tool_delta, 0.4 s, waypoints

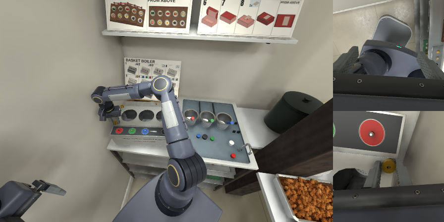R -322 609 451, 0 100 0, -98 0 -18, 27. L -311 385 -3, 0 100 0, 40 0 92, 110. Base. Head -47 48. Camera 766, 0 75 67, 100 0 0

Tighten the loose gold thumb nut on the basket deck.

R500500500500500488487 L500500500 B500500500
